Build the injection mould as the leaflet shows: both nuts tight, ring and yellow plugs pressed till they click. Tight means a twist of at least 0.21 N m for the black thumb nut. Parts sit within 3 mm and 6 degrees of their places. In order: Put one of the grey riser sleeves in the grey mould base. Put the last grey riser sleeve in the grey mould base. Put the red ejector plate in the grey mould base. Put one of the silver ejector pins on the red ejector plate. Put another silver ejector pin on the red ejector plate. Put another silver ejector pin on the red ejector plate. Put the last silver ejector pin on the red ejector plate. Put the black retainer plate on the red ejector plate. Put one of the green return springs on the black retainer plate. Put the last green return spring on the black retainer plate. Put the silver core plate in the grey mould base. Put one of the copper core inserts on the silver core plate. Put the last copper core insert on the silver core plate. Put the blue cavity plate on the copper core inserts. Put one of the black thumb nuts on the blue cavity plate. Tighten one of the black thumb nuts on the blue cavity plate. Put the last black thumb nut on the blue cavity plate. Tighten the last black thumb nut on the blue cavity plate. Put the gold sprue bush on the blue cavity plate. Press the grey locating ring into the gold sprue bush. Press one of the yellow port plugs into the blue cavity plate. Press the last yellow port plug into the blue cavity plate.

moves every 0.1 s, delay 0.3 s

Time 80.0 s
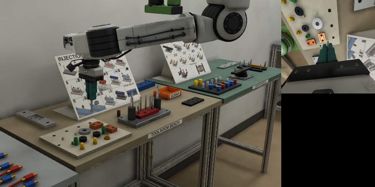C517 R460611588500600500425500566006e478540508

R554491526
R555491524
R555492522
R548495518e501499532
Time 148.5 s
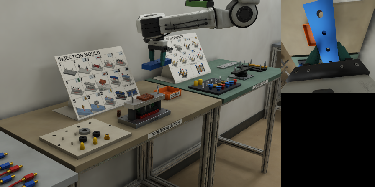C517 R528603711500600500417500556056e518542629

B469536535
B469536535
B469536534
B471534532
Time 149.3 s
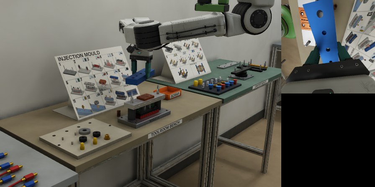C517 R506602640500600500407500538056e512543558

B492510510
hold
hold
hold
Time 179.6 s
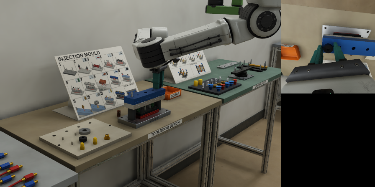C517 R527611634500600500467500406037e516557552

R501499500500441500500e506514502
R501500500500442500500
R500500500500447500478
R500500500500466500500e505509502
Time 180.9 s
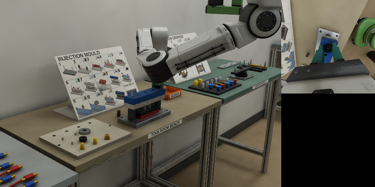C517 R527611634500600500596500473029e522569553

R500500500500559500500
R500500500500559500500e493483499
R500500500500559501500
R500500500500559501500
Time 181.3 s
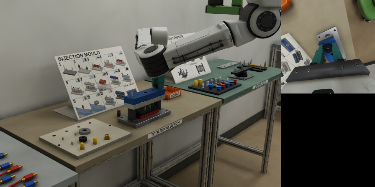C517 R527611634500600500548500412029e518563553

R500500500500560500500e495485500
R500500500500560500500
R500500500500559500500
R500500500500559500500e496486501
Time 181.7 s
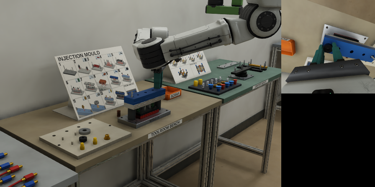C517 R527612634500600500463500407029e516556553

R500500500500559500500
R500500499500559500500
R500500499500560500500e497488500
R500500500500560500500
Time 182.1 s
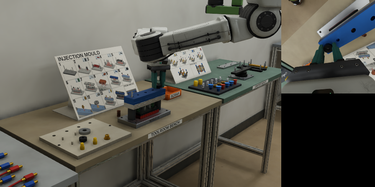C517 R527612635500600500404500471029e514550553

R500500500500559500500
R500500500500559500500e498490501
R500500499500559500500
R500500499500559500500
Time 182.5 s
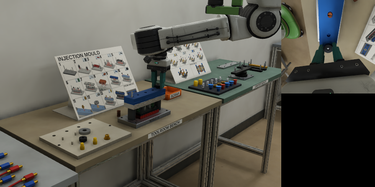C517 R527612635500600500417500556029e513546553

R500500500500560501500e499492502
R500500500500560500500
R500500500500559500500e499492502
R500500500500559500500
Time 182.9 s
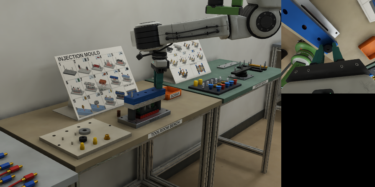C517 R527612634500600500490500599029e512542554

R500500500500559500500e499492501
R500500500500555500510
R500500500500535500508
R500500500500513500500
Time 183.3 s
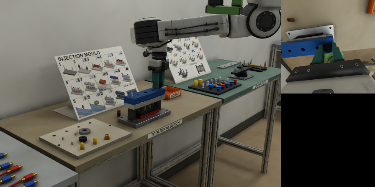C517 R527612634500600500571500571029e512539555

hold
R500499500500496500500
R500499500500475500500e500501500
R500500500500453500500
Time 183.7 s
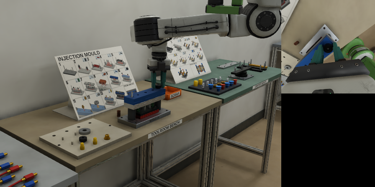C517 R527612634500600500597500525038e512537555

R500500500500443500500e500504497
R500499500500441500500
R500499500500441500500
R501500500500441500500e501507498
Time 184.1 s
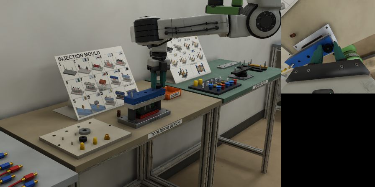C517 R527612634500600500582500557037e512538555

R500500500500441501500
R500500500500440501500
R501500500500440500500e501507498
R500499500500441500500
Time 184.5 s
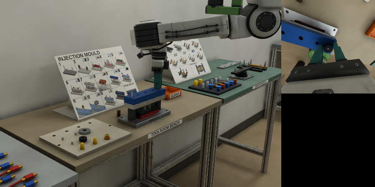C517 R527612634500600500508500600037e512541554

R500499500500441500500
R501500500500441500500e502510499
R500500500500441500500
R500500500500441500500e502509498
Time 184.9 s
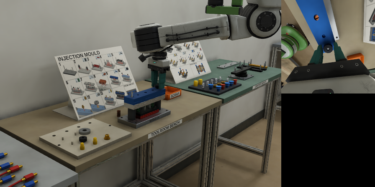C517 R526612635500600500428500569037e513545553

R500500500500440500500
R501500500500441500500
R501500500500441500500e503511499
R500500499500441500500
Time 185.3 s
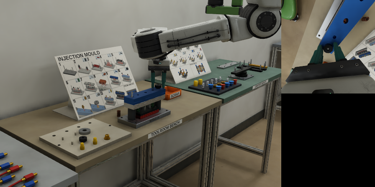C517 R526612634500600500401500488037e514549553

R500499500500441500500
R500500500500440500500e505514500
R500500500500440500500
R500500500500441500500e505514500
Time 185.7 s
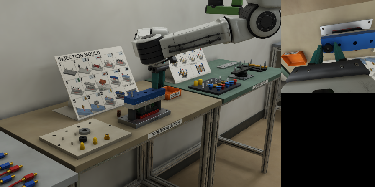C517 R527612634500600500446500416037e515554553

R500500500500441500500
R500499500500441500500e507515501
R501499500500442500500
R501500500500447500478
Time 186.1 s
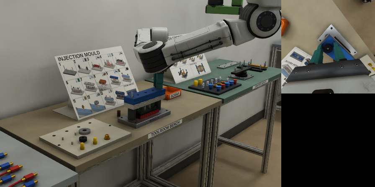C517 R527612634500600500532500405037e518561553

R500500500500466501500e504509501
R500500500500486501500
hold
hold
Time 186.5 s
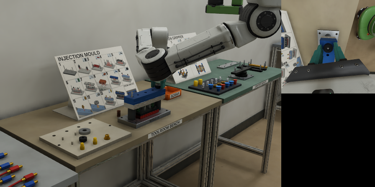C517 R527612634501600500592500461037e521568553

hold
hold
hold
R500499500500524500500
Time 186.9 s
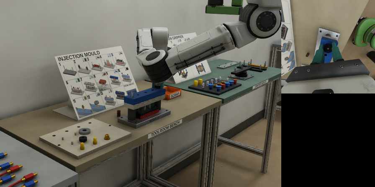C517 R527612634500600500596500473027e521569553

R500500500500548500500e493485498
R500500500500557500500
R500500500500557500500
R500500500500557500500e492483499
R500500500500558500500
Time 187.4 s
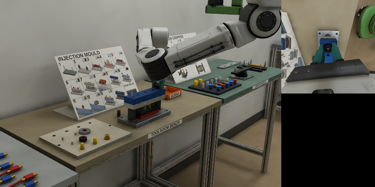C517 R527612634500600500581500442027e520566553

R500500500500558500500
R500500500500557500500e495485500
R500500500500557500500
R500500500500558500500
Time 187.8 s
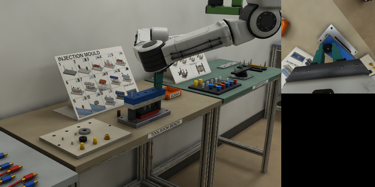C517 R526612634500600500509500400027e517559552

R500500500500558500500e496486501
R500500500500558500500
R500500499500558500500
R500500499500557501500e497488501
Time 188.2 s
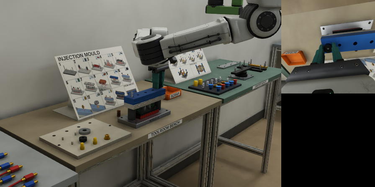C517 R527612635500600500430500428027e515554553

R500500499500557501500
R500500500500558500500
R500500500500558500500e498490502
R500500500500558500500
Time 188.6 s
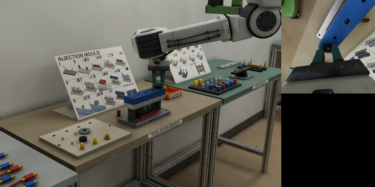C517 R527612635500600500400500506027e514548553

R500500499500558500500
R500500499500558500500e498490501
R500500500500558500500
R500500500500558500500
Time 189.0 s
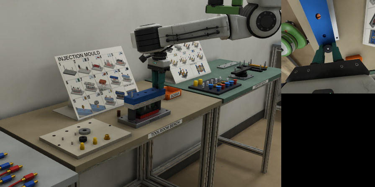C517 R527612635500600500440500580027e513544554

R500500500500558500500e499493500
R500500500500555500500
R500500500500536500500
R500499499500515500500
